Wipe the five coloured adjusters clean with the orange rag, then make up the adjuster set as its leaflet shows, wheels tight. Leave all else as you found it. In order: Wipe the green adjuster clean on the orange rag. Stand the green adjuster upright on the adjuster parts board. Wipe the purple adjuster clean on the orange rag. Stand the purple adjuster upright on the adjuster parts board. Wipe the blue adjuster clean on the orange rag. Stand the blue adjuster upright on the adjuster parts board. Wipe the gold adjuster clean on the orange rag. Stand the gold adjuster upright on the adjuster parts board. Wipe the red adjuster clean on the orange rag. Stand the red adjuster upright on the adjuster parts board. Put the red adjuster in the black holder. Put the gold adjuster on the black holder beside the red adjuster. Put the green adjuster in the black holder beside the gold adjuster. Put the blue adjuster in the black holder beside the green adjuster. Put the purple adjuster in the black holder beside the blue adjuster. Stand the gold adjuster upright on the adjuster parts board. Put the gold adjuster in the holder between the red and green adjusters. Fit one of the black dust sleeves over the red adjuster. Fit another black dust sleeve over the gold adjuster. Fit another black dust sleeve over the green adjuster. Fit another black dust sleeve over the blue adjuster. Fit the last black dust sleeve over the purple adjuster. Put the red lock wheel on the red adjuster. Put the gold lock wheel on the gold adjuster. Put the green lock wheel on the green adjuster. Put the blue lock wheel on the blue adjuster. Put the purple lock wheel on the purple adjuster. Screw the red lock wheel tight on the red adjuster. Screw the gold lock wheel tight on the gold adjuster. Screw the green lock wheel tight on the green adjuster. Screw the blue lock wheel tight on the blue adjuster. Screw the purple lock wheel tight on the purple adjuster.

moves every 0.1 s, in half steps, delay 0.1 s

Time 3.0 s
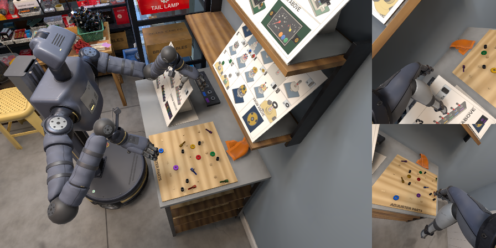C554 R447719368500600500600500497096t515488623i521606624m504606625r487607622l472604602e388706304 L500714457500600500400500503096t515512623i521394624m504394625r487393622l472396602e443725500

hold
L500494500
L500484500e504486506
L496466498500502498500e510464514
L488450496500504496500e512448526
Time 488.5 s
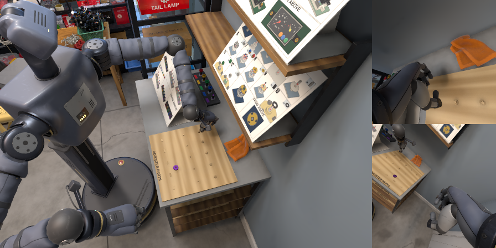C554 R451686290500600500592500538011t517528607i517566608m506543574r490540566l479539560e359665255 L518753417501600500418501443021t516478607i517428608m506457574r490460566l478461560e482661467

L415502400499524502500e514514433
L415502400499526502500e512514428
L414504404499526502500e508518426
L418508410499524502500e503522422
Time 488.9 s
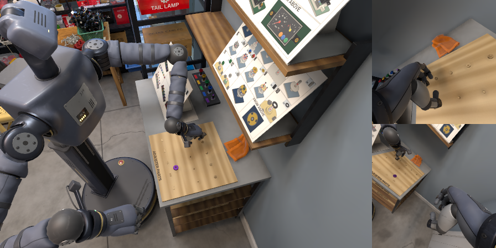C554 R451687290500600500592500538011t517528607i517566608m506543574r490540566l479539560e359665255 L500754396500600500409500459021t516478607i517428608m506457574r490460566l478461560e484664452

L424518417500522500500e498526418
L436530430500518500500
L449542443500514500500
L466542460500510500500
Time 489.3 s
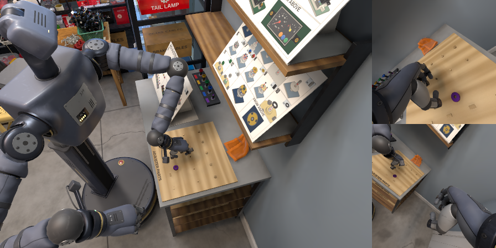C554 R451687290500600500592500538011t517528607i517566608m506543574r490540566l479539560e359665255 L485759379500600500404500473021t516478607i517428608m506457574r490460566l478461560e483672436

L479536477500508500500
L489524490e491530497
L495512496e493528508
L498504499e497516509
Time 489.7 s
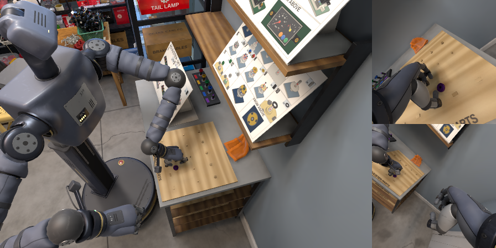C554 R451687290500600501592500539011t517528607i517566608m506543574r490540566l479539560e359665255 L480765374500600500403500477021t516478607i517428608m506457574r490460566l478461560e481678434

hold
L500500500
hold
hold
hold
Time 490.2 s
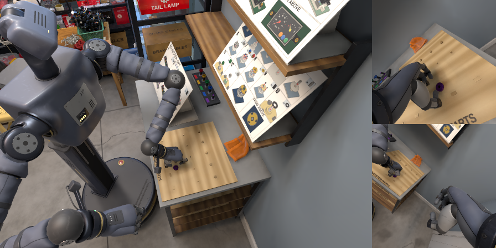C554 R451687290500600501592500538011t517528607i517566608m506543574r490540566l479539560e359665255 L480766374500600500403500477021t516478607i517428608m506457574r490460566l478461560e480679434

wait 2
L500508500
L500520500
L498532499
L498536499e489530502
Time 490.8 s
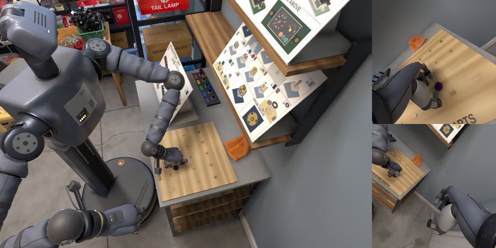C554 R451687290500600501592500538011t517528607i517566608m506543574r490540566l479539560e359665255 L480769374500600500403500477021t516478607i517428608m506457574r490460566l478461560e479681434

L500528500e487532506
L500516500e490524509
L500506500
hold
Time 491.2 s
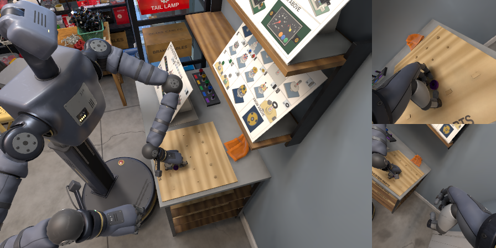C554 R451687290500600501592500539011t517528607i517566608m506543574r490540566l479539560e359665255 L480773374500600500403500477021t516478607i517428607m506457574r490460566l478461560e477686435

hold
Lt501495500i500505500
hold
hold
Li500505501
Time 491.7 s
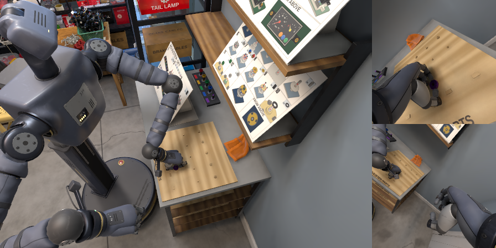C554 R451687290500600501592500539011t517528607i517566608m506543574r490540566l479539560e359665255 L480774374500600500403500477014t517474607i517432607m506457574r490460566l478461560e477686435

Lt500499500
Lt500498500i500505500
Lt500501499i500501499
Lt500498498i501503498m500500498r500500497l501499498
Lt500497498m500500497
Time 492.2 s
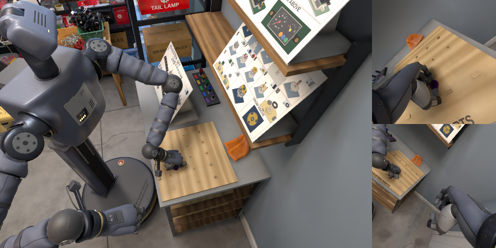C554 R451687290500600501592500538011t517528607i517566608m506543574r490540566l479539560e359665255 L480773374500600500403500477013t517474606i518435608m506457574r490460566l478461560e477686435

L500498500t501495499i501504499m500500497r500500497l501499497
L500494500t500496499i500505499m500500497r500500497
L503482503m500500497r500500497l500500498
L505466508500498500500t500496499i501506498m500500497r500500497l500500498
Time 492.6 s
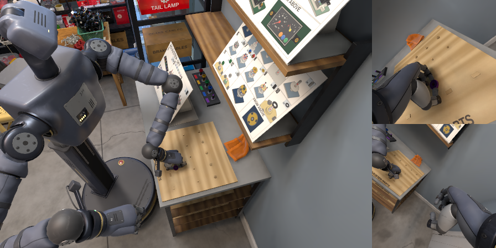C554 R451687290500600501592500538011t517528607i517566608m506543574r490540566l479539560e359665255 L480773374500600500403500477011t518472606i517435608m506456570r490460562l479460556e478685435

L515452518499496502500m500500497r500500497l500500498
L529440530500492500500
L544442548500486500500m500500497r500499497l500499498e518454549
L559456565500480500500e514456561
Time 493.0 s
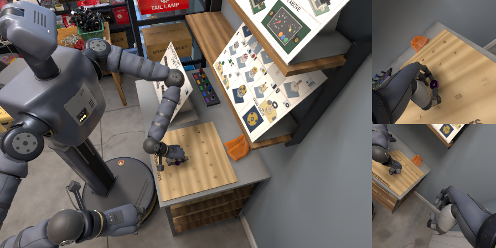C554 R451687290500600501592500539011t517528607i517566608m506543574r490540566l479539560e359665255 L485762379500600500404500473011t518472607i518436608m506456566r490460559l479460554e481678443

L571474579500476500500e507466569
L580488589500474500500m500499498r500499498l500499498
L584496595500472500500
L584498595500472500500e492480567
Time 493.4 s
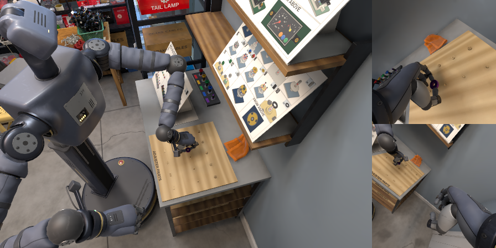C554 R451687290500600501592500539011t517528607i517566608m506543574r490540566l479539560e359665255 L500757396500600500410500456011t518472607i518436608m506456564r490458557l478458552e481673459

L585500593500472500500r500498499e491480559
L586502591500472500500e491484548
L585502593502472501500
L585500593500474500500
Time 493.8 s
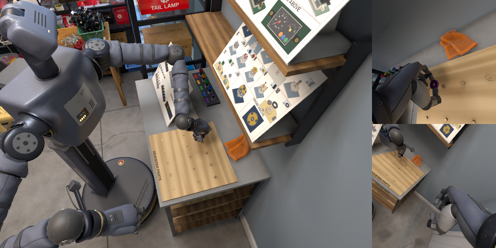C554 R451687290500600501592500539011t517528607i517566608m506543574r490540566l479539560e359666255 L518757416500600499421499438011t518472607i518436608m506455563r490457556l478458551e479669469

L585500593501474498500
L582500594501472498500e494496515
L573500595500472500500e496496511
L560500597500472500500e495498513
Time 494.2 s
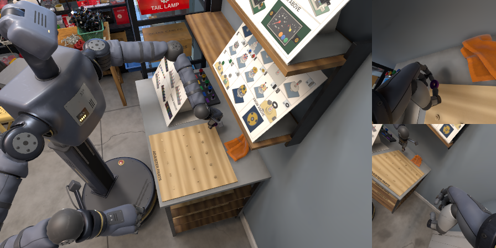C554 R451687290500600500592500538011t517528607i517566608m506543574r490540566l479539560e359665255 L536757436500600499435499424011t518472607i518436608m506455563r490457556l478458551e478669474

L535500602501472498500e488500527
L508496612501472498500e478494547
L485498620501472498500e471492560
L474500623500472500500e469490561
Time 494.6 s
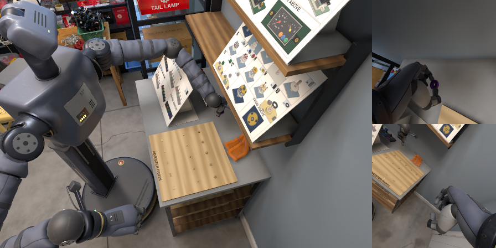C554 R451687290500600501592500539011t517528607i517566608m506543574r490540566l479539560e359665255 L542757459500600499452499412011t518472607i518436608m506455563r490457556l478458551e474668483

L470502617500474500500e466490558
L471502607500476500500
L474506586502480501500
L482508560502486501500
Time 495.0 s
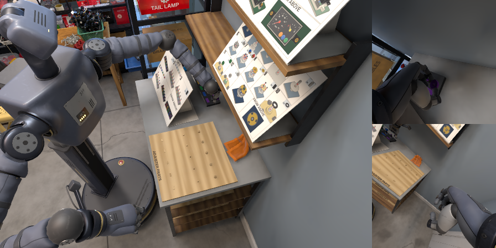C554 R451687290500600501592500539011t517528607i517566608m506543574r490540566l479539560e359665255 L536758483500600499470499405011t518472607i518436608m506455563r490457556l478458551e467667493

L489510534500492500500
L496506516
L500502506
hold
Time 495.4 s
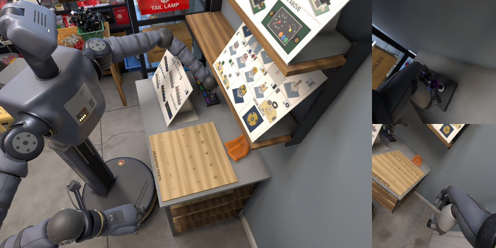C554 R451687290500600501592500538011t517528607i517566608m506543574r490540566l479539560e359665255 L534759490500600499475499403011t518472607i518436608m506455563r490457556l478458551e466667495

hold
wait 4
L498504499
L496506499
L496508499
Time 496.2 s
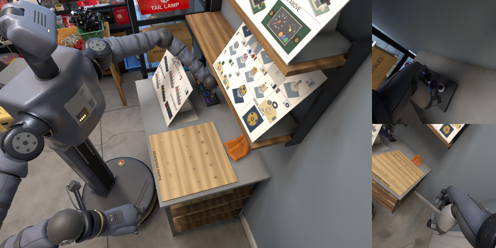C554 R451687290500600500592500538011t517528607i517566608m506543574r490540566l479539560e359665255 L534760490500600500474500403011t518472607i518436608m506455563r490457556l478458551e466668495

L498508499
L497506501
L498506499
hold
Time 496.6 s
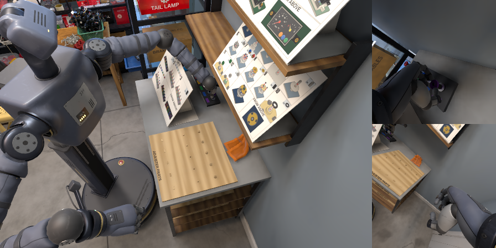C554 R451687290500600501592500539011t517528607i517566608m506543574r490540566l479539560e359665255 L533761490500600500475500403011t518472607i518436608m506455563r490457556l478458551e466668495

hold
hold
Lt500498500i500503499
Lt500500501i500501500
Lt500502500i500499500
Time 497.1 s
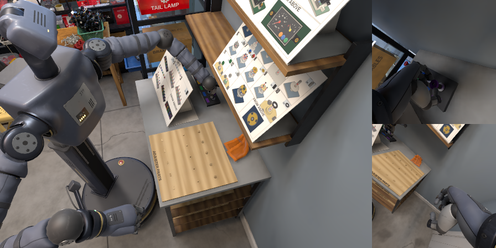C554 R451687290500600501592500539011t517528607i517566608m506543574r490540566l479539560e359665255 L533761490501600500475500403012t518472607i518435608m506455563r490457556l478458551e466668495

Lt500503500i500497500
Lt500504500i500496500
Lt499505500i499494500m500501503r500501502l500501501
Lt499503500m500500506r500504504l501503503
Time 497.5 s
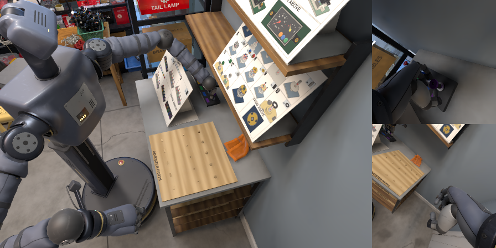C554 R451687290500600500592500538011t517528607i517566608m506543574r490540566l479539560e359665255 L533762490500600500474500403018t517477607i517431608m506456564r490457556l478458551e466668494

Lt499501499m500500506r500501505l500501504
Lm500500506r500501503l500501503
Lm500501505r500500506l500499504
Lm500501504l501501504
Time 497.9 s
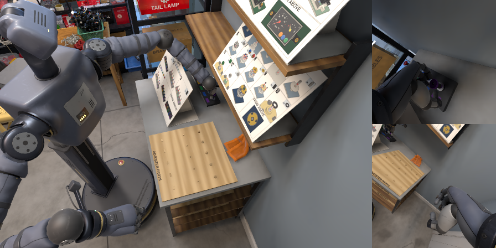C554 R451687290500600501592500538011t517528607i517566608m506543574r490540566l479539560e359665255 L533762490500600500474500403020t517478606i517428608m506456572r490459561l478460555e466668494

Lr500501504l501501504
Lr500500502
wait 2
L500490500m500500501
L500480500
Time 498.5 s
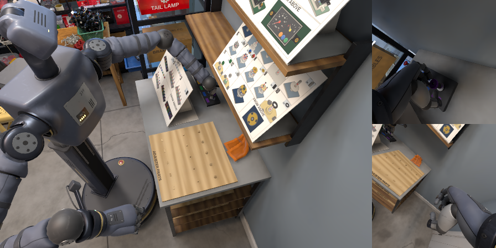C554 R451687290500600501592500539011t517528607i517566608m506543574r490540566l479539560e359665255 L533762490500600500474500403020t517478606i517428608m506457574r490460566l479461559e466668495

L500464500
L497454501
L500458500
L500472500
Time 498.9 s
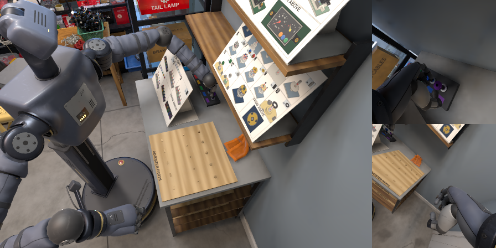C554 R451687290500600501592500539011t517528607i517566608m506543574r490540566l479539560e359665255 L533754490500600500474500403020t517478606i517428608m506457574r490460566l479461559e464664498

hold
hold
L500500500
hold
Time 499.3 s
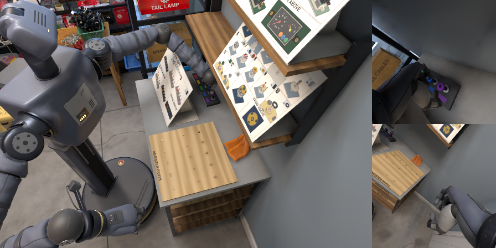C554 R451687290500600501592500539011t517528607i517566608m506543574r490540566l479539560e359665255 L533751490500600500474500403020t517478606i517428608m506457574r490460566l479461559e464664498

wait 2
Lt500500502i500499502
Lt501505509i500493510m499499511
Lt502517516i501480516m498486534
Lt500528515i505472513m499463547
Lt500528507i505478505m501442537
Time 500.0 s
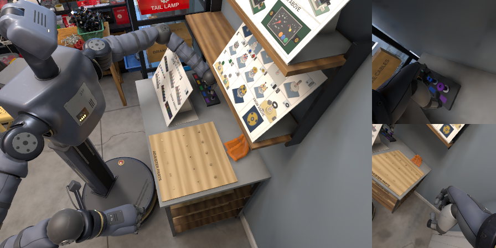C554 R451687290500600501592500539011t517528607i517566608m506543574r490540566l479539560e359665255 L533751490500600500474500403041t518488619i517413623m505452599r490460566l479461559e464664498

Lt498517501i506490501m502456517
Lt498507499i503495499m501473502
Lt498503499m500488499
Lt499502500
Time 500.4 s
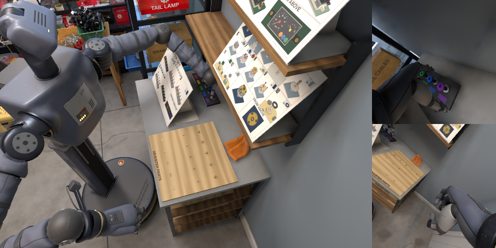C554 R451687290500600500592500539011t517528607i517566608m506543574r490540566l479539560e359665255 L533751490500600500474500403096t516511623i523396625m506398626r490460566l479461559e464664498

Li501497499m500497500
hold
Le494512504
Le492524505
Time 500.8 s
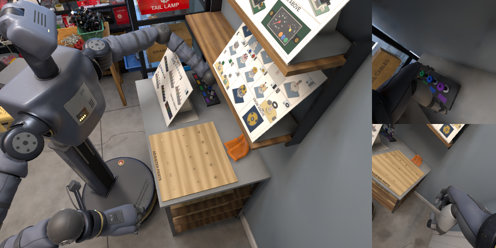C554 R451687290500600500592500538011t517528607i517566608m506543574r490540566l479539560e359665255 L533751489500600500474500403096t515512623i524396625m506394625r490460566l479461559e463665498

Le490528505
Le490526505
Le490526503
Le488528504
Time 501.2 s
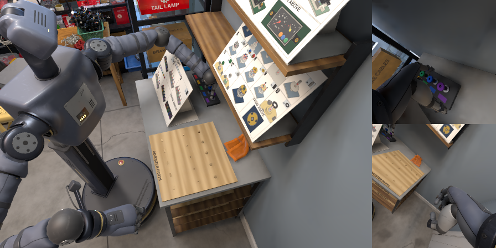C554 R451687290500600500592500539011t517528607i517566608m506543574r490540566l479539560e359665255 L533751490500600500475500403096t515513623i524395625m506394625r490460566l479461559e461670500

L500500500500500500500
hold
hold
hold
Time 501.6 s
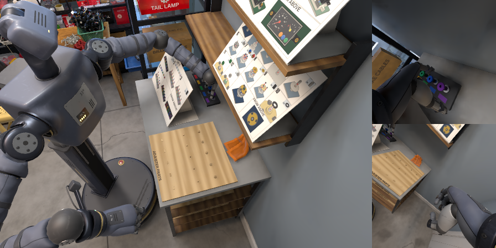C554 R451687290500600501592500538011t517528607i517566608m506543574r490540566l479539560e359665255 L533751490500600500475500403096t515513623i524395625m506394625r490460566l479461559e460672500

Lt500486502i500509501m500508500
Lt500483502i500512501m500512500
Lt500485501i500512500m500512500
Lt500490500i500509500m500512500
Lt500489500i500510500m500512500
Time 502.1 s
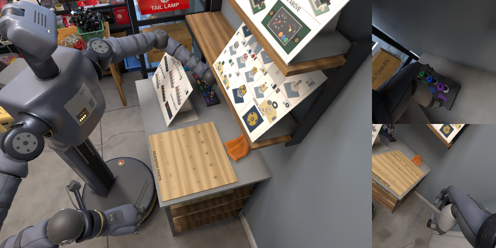C554 R451687290500600501592500539011t517528607i517566608m506543574r490540566l479539560e359665255 L533751490500600500475500403071t515495625i524410626m506408625r490460566l479461559e460672500

Lt500487500i500511500m500512500
Lt500489500i500510500m500512500
Lt500491500i500511500m500512500
Lt500502500i500501500m500502500
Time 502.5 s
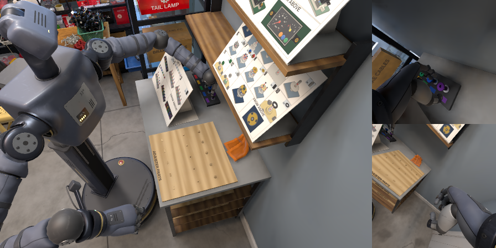C554 R451687290500600501592500539011t517528607i517566608m506543574r490540566l479539560e359665255 L533751490500600500475500403043t515481625i524423626m506423625r490460566l479461559e460672500

Lt500496499i500503499m500502499r500500499l500500499
Lt500498500i500505500m500504500r499500500l500500501
Lt500496500i500506500m500505500
Lt500497500i500504500m500504500r500500501l500500501
Lt500496499r501500500l500500499
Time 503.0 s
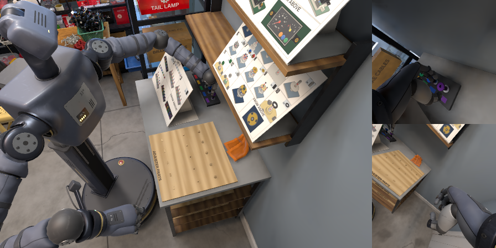C554 R451687290500600501592500539011t517528607i517566608m506543574r490540566l479539560e359665255 L533751490500600500475500403034t515478625i524429626m506429625r490460566l478461560e460672500

Lt500492498i500504499m500503499r500500497l501500498
Lt500499500i500501500m500501500r500500499l501500500
L497500509500502500500t500496500i500503500m500502500r500500499l500500499
L493500525499508502500t500503501i500498501m500500501r500500502l500500501
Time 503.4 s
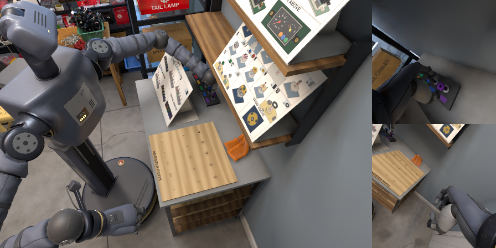C554 R451687290500600501592500538011t517528607i517566608m506543574r490540566l479539560e359665255 L533751490500600500474500403028t515474624i524432625m506430625r490460565l479461559e460672500

L484500554497518501500i500499500
L474500582493526502500
L466502603492532504500
L466500609492534504500
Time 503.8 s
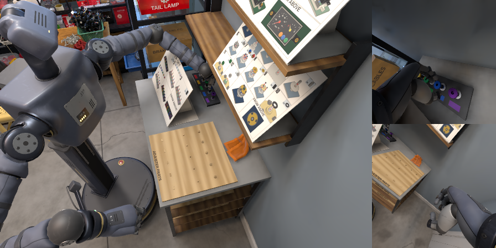C554 R451687290500600501592500539011t517528607i517566608m506543574r490540566l479539560e359665255 L528752506497600496458496409030t515475624i524431625m506430626r490460566l479461560e450667510

L469500608492536504500
L471498607492536504500
L469500606492534504500
L467500605494534504500
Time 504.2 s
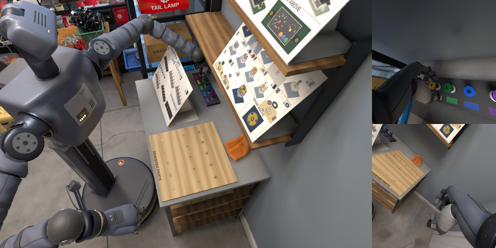C554 R451687290500600501592500539011t517528607i517566608m506543574r490540566l479539560e359665255 L522752528493599492436489424030t515476624i524431625m506430626r490460566l479461560e439661518

L471500590497530503500
L483500564497520501500
L491502535499512502500
L498502512
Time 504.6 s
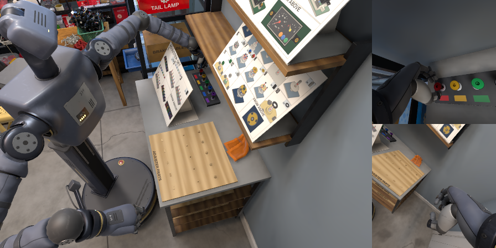C554 R451687290500600500592500538011t517528607i517566608m506543574r490540566l479539560e359665255 L517752543490599491425486435030t515476624i524431625m506430626r490460566l479461560e435659519

hold
hold
hold
hold
hold
